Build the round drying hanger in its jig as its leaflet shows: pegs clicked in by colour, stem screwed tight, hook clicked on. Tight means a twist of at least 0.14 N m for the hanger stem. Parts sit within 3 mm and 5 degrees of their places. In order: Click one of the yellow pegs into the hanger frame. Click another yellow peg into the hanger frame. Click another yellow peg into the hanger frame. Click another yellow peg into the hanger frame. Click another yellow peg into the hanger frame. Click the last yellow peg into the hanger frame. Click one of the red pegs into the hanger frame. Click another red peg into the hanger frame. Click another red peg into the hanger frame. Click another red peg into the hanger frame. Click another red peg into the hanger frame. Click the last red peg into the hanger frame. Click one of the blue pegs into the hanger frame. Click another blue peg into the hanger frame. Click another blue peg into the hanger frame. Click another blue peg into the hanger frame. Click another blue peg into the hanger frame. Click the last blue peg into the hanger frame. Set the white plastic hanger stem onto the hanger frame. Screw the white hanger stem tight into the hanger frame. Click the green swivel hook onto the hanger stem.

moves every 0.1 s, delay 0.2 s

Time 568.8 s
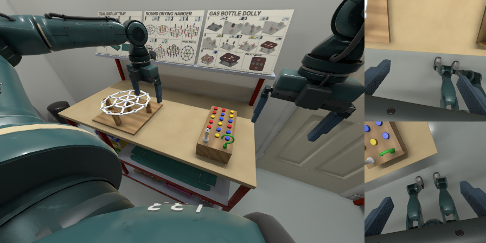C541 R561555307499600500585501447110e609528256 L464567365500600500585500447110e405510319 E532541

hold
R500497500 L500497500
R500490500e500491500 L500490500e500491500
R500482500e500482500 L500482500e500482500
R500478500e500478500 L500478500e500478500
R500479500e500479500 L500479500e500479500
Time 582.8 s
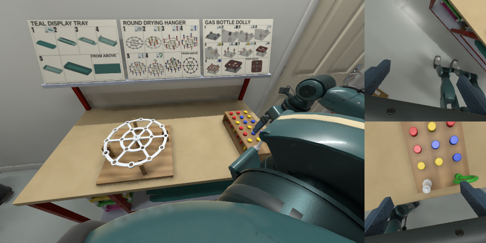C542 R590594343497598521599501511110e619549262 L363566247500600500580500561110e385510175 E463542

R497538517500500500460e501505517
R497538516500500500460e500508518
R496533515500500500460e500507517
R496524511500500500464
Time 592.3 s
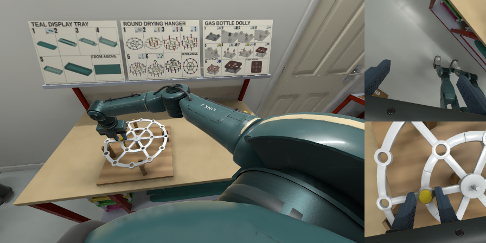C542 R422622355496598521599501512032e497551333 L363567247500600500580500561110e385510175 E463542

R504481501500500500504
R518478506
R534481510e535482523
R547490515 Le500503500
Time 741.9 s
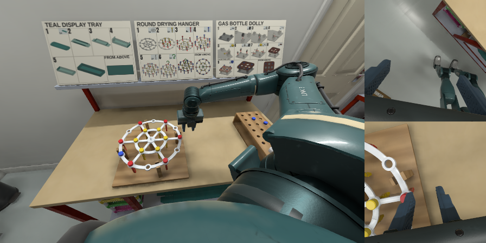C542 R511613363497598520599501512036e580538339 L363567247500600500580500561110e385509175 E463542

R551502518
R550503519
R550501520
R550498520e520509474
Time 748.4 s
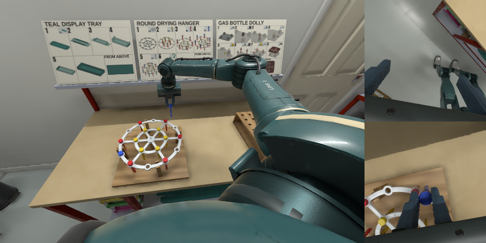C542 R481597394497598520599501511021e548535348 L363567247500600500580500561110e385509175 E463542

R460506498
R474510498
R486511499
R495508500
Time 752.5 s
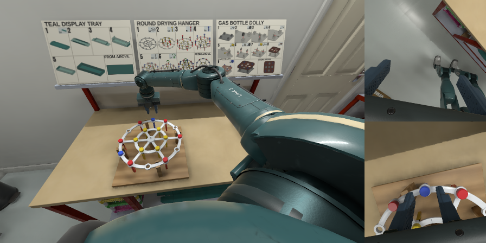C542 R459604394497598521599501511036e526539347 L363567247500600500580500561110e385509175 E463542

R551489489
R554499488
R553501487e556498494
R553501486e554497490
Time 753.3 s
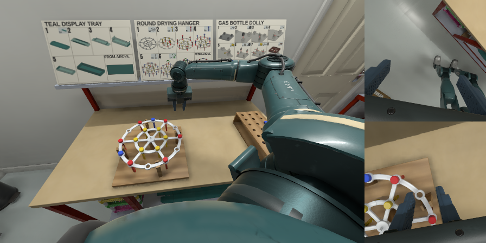C542 R499597383497598521599501511036e567535344 L363567247500600500580500561110e385509175 E463542

R552500486
R553501486
R554501487
R554502488
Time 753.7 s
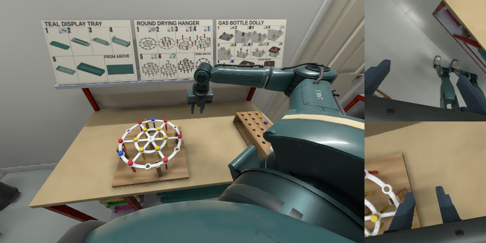C542 R521597377497598521599501511036e587538334 L363567247500600500580500561110e385509175 E463542

R554503487
R553502486
R552500486e527512456
R553499487e524515454
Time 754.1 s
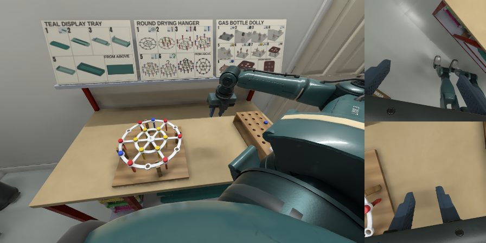C542 R544598371497598521599501511036e604542317 L363567247500600500580500561110e385509175 E463542

R554499487
R553499487
R552498487
R552498487e508509462
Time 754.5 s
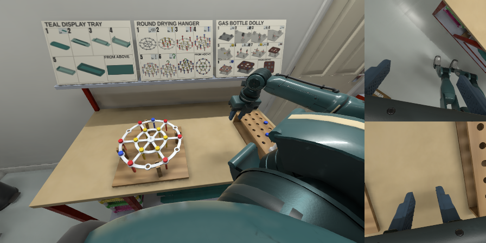C542 R570597365497598520599501511036e616549293 L363567247500600500580500561110e385509175 E463542

R553499487e506508463
R555499488e504506466
R554499489e502504472
R552500489e501502475
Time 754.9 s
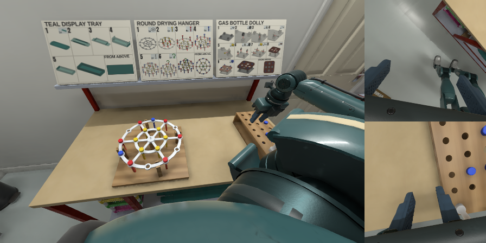C542 R590597360497598520599501511036e618551281 L363567247500600500580500561110e385509175 E463542

R550501489e500502480
R552502491e500501485
R553505492e500501492
R547517494e499504495
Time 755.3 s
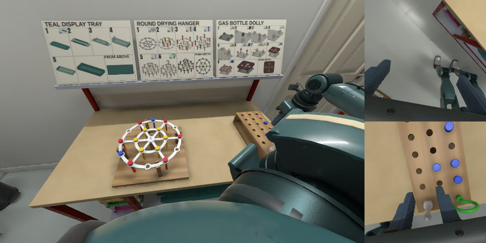C542 R612597355496598520599501511036e619553270 L363567247500600500580500561110e385509175 E463542

R537530497e498509498
R520539501
R506540504
R499532506
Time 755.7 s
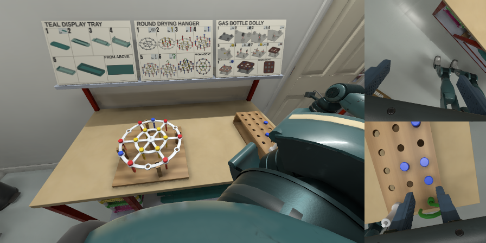C542 R631608353496598520599501511036e618556268 L363567247500600500580500561110e385509175 E463542

R499521505
R499510503
hold
hold
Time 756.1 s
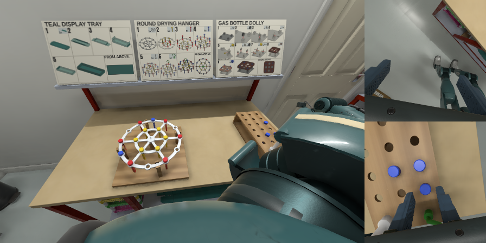C542 R631618355497598520599501511036e618558270 L363567247500600500580500561110e385509175 E463542

R500500500
R500502500
R500511501
R499520502
R499519502
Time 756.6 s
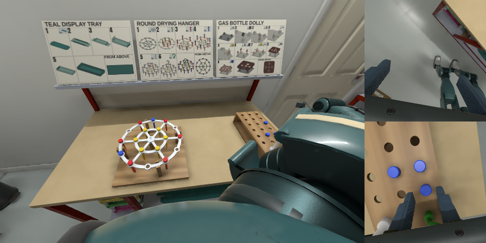C542 R631619355497598520599501511036e618558270 L363567247500600500580500561110e385509175 E463542

R499512502
R500505501
R500502500
hold
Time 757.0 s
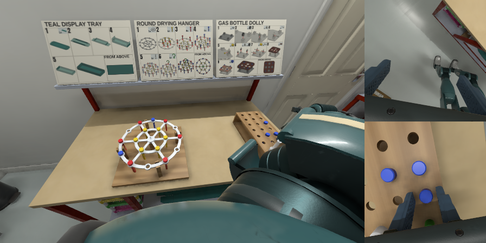C542 R630626356497598520599501511036e617560272 L363567247500600500580500561110e385509175 E463542

R500500500500500500465
hold
hold
hold
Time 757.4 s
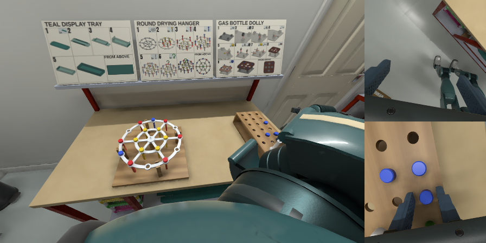C542 R631626356497598520599501511034e617560272 L363567247500600500580500561110e385509175 E463542

hold
hold
R500498500
R500489500
R500479499e501497496
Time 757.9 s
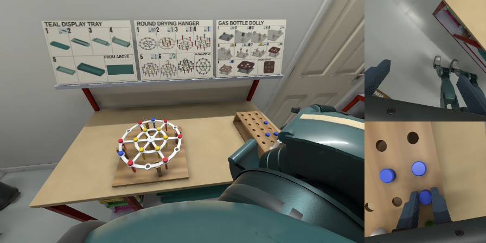C542 R631626356497598520599501511021e617560272 L363567247500600500580500561110e385509175 E463542

R500468499
R501460499
R500456501
R496458502
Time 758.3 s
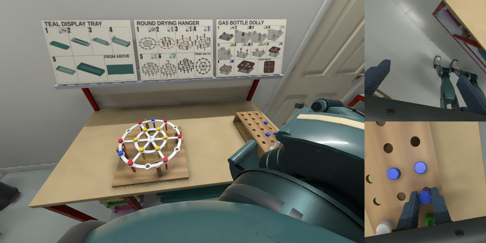C542 R631617356497598520599501511021e618558271 L363567247500600500580500561110e385509175 E463542

R481464504e501493502
R464472505
R453485507
R447495508
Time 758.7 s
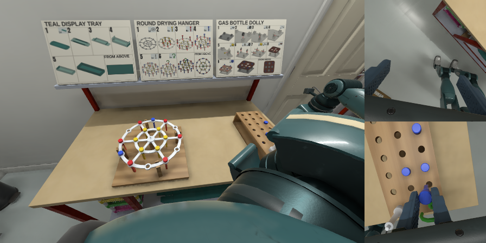C542 R627600356497598520599501511021e619553271 L363567247500600500580500561110e385509175 E463542

R444499510500500501500
R443499510e499499519
R442499509e498500523
R441499508e496498529
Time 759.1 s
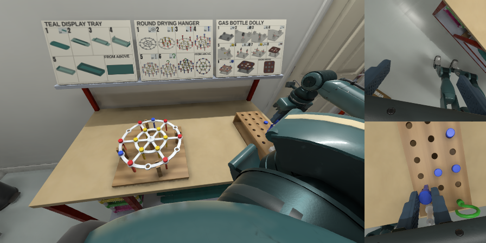C542 R605596360497598521599500511021e619551275 L363567247500600500580500561110e385509175 E463542

R441500508e495495532
R444500509e492493536
R445500510e490493538
R446500510
